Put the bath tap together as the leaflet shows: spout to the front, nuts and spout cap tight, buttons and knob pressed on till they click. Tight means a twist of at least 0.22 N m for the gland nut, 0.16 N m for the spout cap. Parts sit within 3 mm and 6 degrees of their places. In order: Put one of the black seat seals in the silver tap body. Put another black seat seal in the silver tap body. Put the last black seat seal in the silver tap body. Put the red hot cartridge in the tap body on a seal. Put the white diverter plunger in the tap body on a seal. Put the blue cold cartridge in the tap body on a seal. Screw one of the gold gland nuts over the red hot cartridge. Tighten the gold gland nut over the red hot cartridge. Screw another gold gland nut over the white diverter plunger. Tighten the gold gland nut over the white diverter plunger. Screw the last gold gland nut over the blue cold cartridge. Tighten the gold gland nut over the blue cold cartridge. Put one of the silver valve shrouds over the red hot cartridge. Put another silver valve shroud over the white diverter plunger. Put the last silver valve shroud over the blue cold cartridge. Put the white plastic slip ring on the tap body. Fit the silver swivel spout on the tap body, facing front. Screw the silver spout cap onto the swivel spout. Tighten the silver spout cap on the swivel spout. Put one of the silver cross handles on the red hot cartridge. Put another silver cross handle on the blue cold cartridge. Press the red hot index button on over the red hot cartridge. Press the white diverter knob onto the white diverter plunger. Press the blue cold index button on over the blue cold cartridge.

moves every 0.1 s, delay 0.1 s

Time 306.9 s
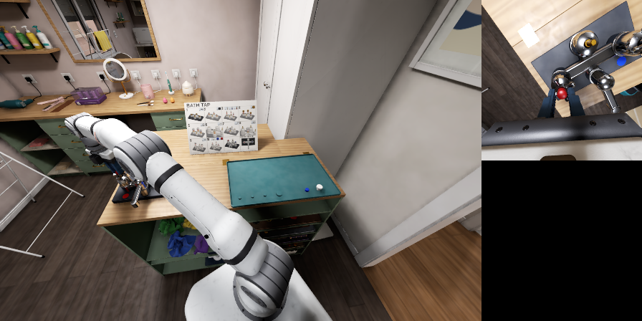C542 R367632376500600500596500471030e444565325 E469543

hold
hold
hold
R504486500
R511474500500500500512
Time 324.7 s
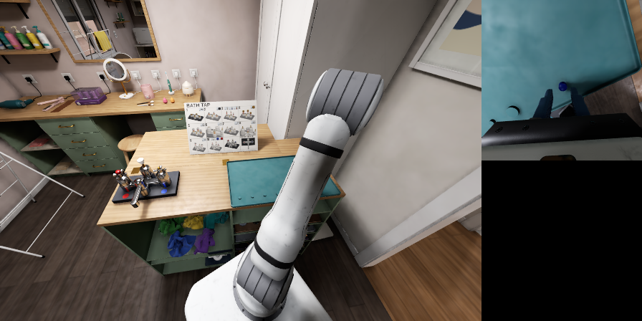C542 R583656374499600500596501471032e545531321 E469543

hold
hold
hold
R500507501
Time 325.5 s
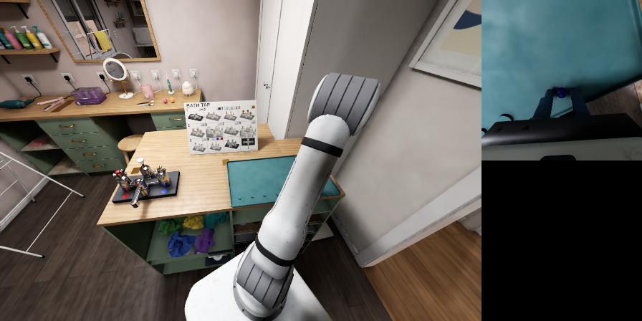C542 R583663375500600500596500471032e548534324 E469543

hold
hold
R500499500500500500477
hold
hold
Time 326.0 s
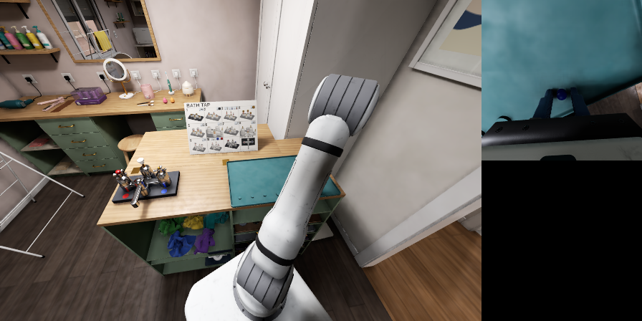C542 R583663375500600500596500471031e548534325 E469543

hold
hold
hold
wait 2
R490492500
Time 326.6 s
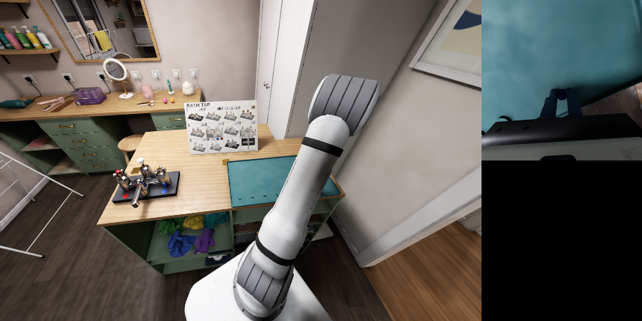C542 R583663375500600500596500471017e548534325 E469543

R478485500
R463483501
R452486502
R447488502
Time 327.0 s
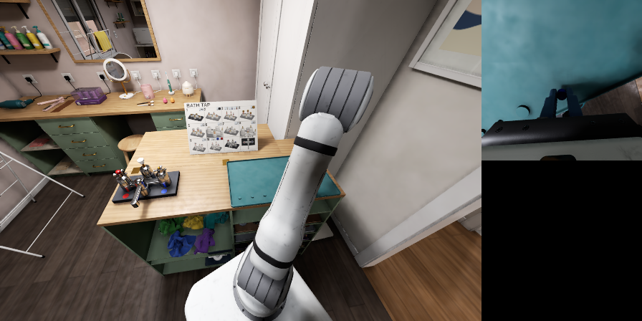C542 R568657375500600500596500471017e538529320 E469543

R446489502
R446489502
R446488502500500500500
R446488502
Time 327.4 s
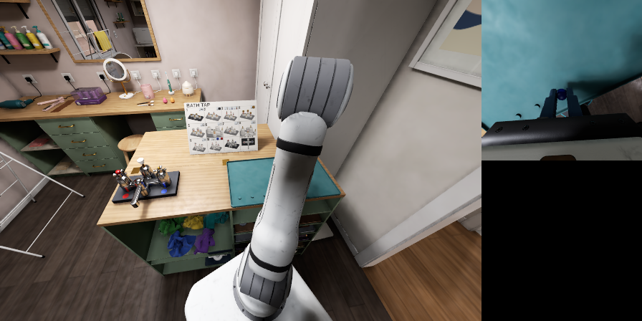C542 R548653376501600500596499471017e530526317 E469543

R446488502
R446488503
R446488503
R446488503
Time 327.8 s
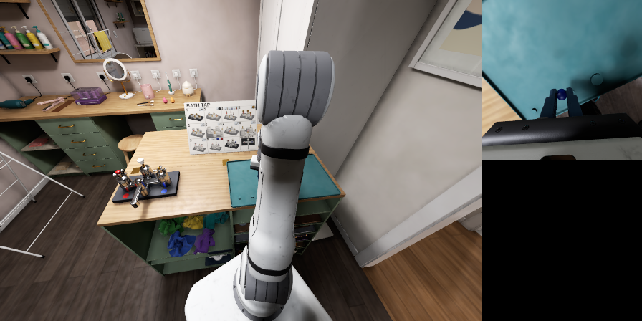C542 R524647377501600500596499471017e520523312 E469543

R446489503
R446489503
R446488503
R446488503
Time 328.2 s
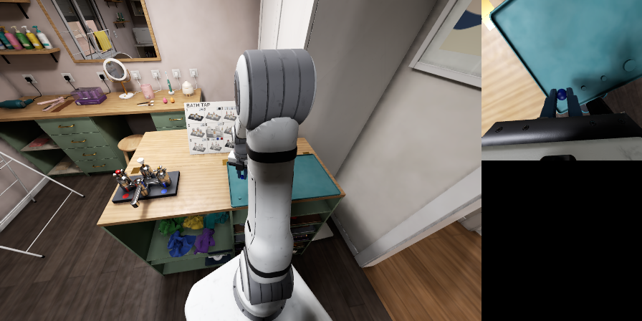C542 R498642378501600500596499471017e510522309 E469543

R446488503
R445488503
R445488503
R445489503500500500500
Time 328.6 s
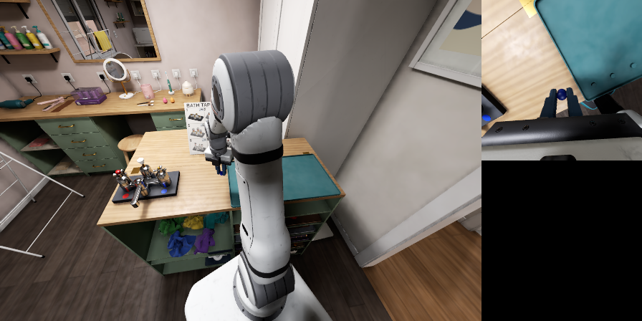C542 R477637379500600500596500471017e505523309 E469543

R446489504
R445488504
R445488503
R446489503
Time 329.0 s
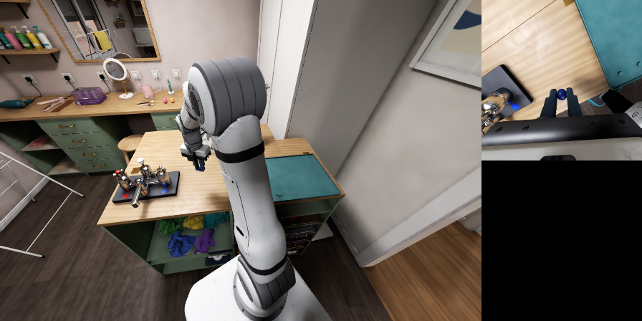C542 R450631380501600500596499471017e494526313 E469543

R446489503
R446489503
R446489502
R450489502
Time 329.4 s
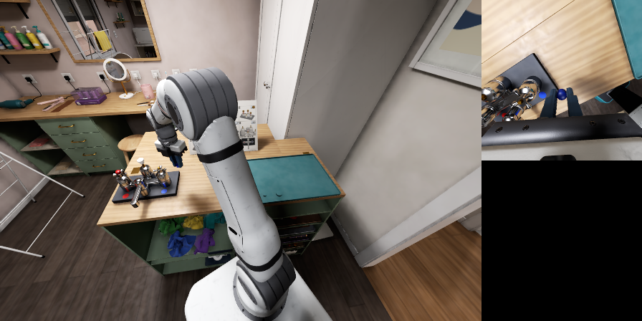C542 R427626382501600500596499471017e483531317 E469543

R455491502
R464494502
R473498502
R485503501
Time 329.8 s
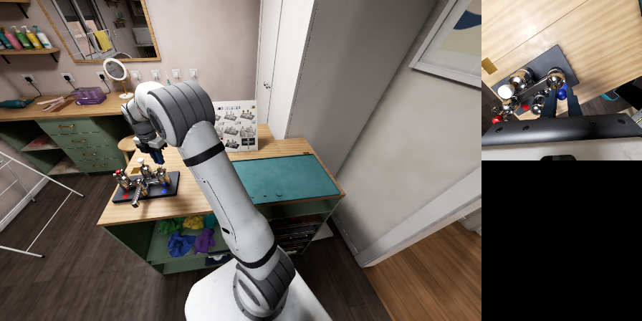C542 R412624382500600500596499471017e475536320 E469543

R494506500
R499505500
hold
hold
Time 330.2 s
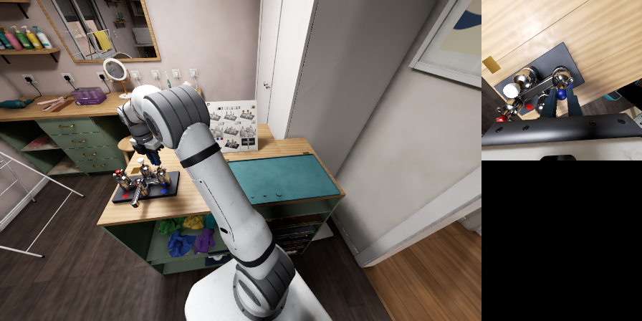C542 R409626382500600500596500471017e472538321 E469543

hold
R500507500
R500514500
R500515500
R500510499
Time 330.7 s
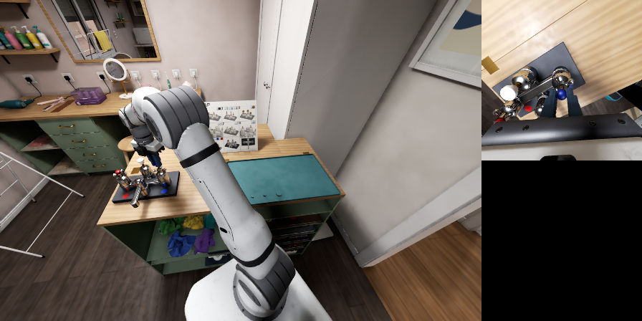C542 R409629383500600500596500471017e472539322 E469543

R501505499
hold
R500500500
hold
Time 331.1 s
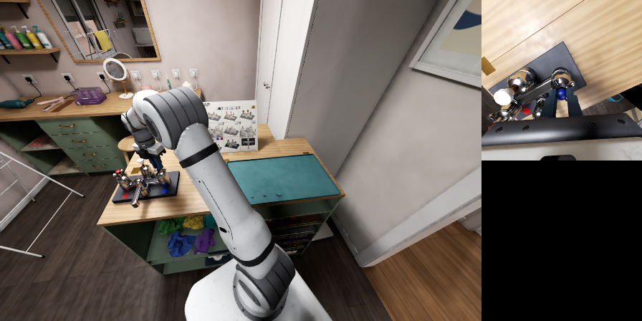C542 R409632382500600500596500471017e471539322 E469543

R500500500
R500504500
R500507500
R500506500
hold
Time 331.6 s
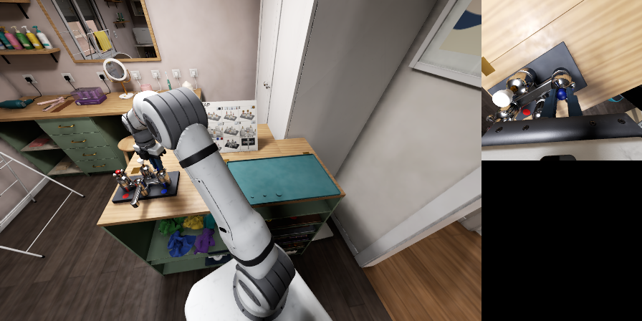C542 R408633383500600500596500471017e471540323 E469543

hold
R500501500
R500499500
R500498500
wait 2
R500498500501500500514
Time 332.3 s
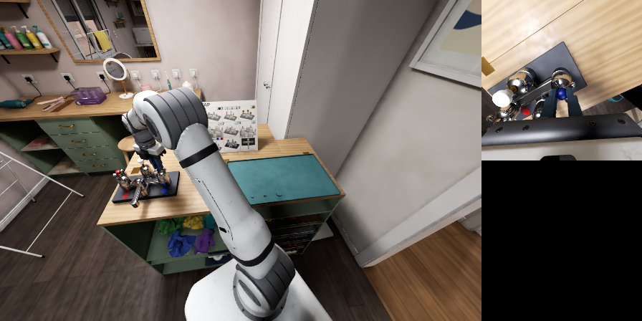C542 R409633382500600499596500471017e471540323 E469543

R500498500501500500513
hold
hold
hold
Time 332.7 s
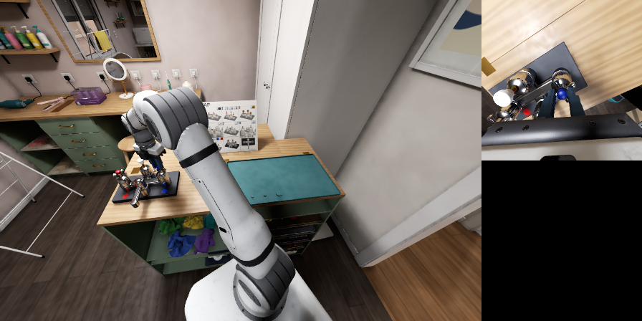C542 R409632383500600500596500471027e471539322 E469543

hold
hold
hold
R501485499
R503470500500500500540
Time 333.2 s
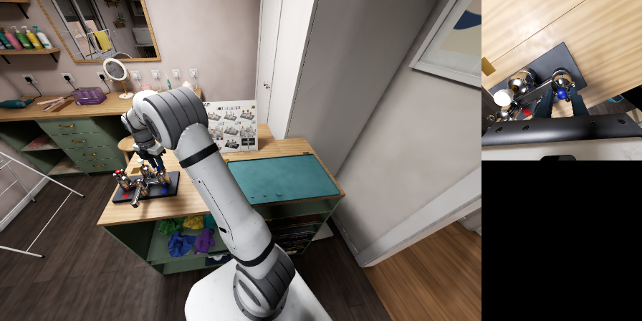C542 R409630382500600500596500471030e472539322 E469543

R516464505500503500540
R532468510500506500540
R544478513500508500540
R551487513500510500500
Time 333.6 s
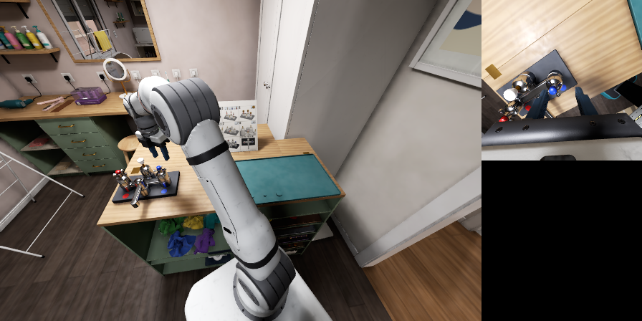C542 R418618385500600500594500465053e478535319 E469543

R553492515499510500500
R553493516499510499500
R553493515500510499500
R553492514501510499500
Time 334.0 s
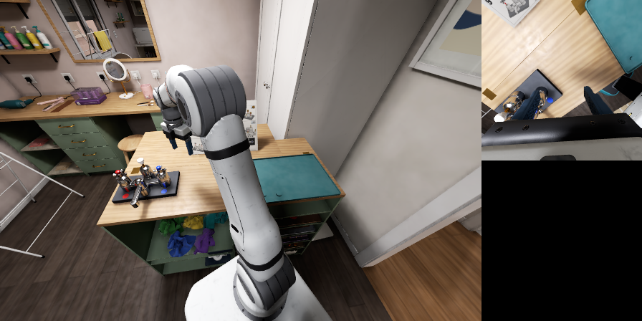C542 R441614392500600500587500451080e489529318 E469543

R553492514500510500500
R550493514500509500500
R543494513500508499500
R535496510500507499500
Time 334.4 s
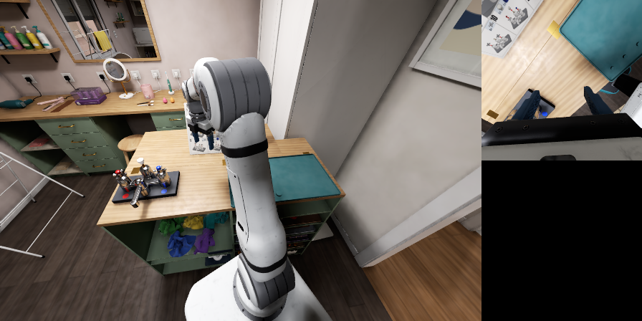C542 R464611398499600500580501439080e499526316 E469543

R524497507500505499500
R515498504
R506498502500501500500
hold
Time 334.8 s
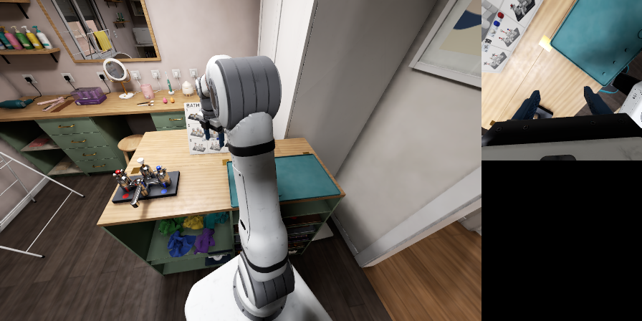C542 R473610401500600500576500435080e503526316 E469543

R500500500
hold
hold
hold
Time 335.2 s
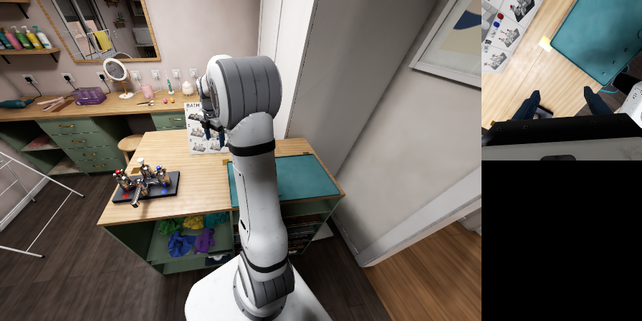C542 R473610401500600500576500434080e503526316 E469543

hold
hold
hold
hold
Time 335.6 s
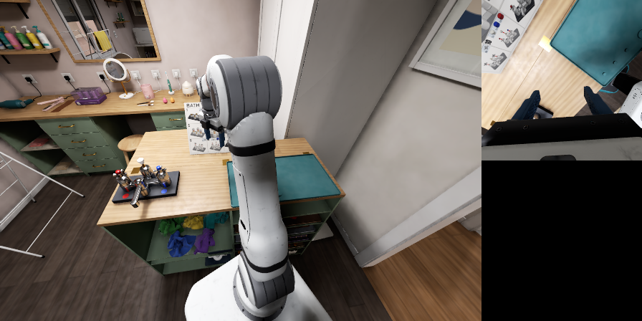C542 R473610401500600500576500434080e503526316 E469543

done
